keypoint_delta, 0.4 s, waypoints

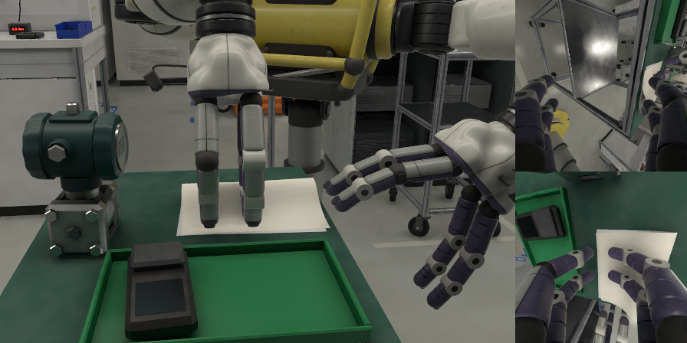R -37 308 679, 3 95 -33, -7 33 94, 31, tips 29 -29 234, 29 28 234, -29 28 234, -29 -29 235. L 206 387 733, -73 68 -6, -68 -73 -6, 202, tips 29 116 234, 29 -117 235, -29 -117 235, -29 117 235. Camera 1309, 0 35 94, 100 0 0

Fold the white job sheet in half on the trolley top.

R500500500500499496500502505t500501500i500502501m500502500r500500500 L454447527503546501546500504t500500500r500499500
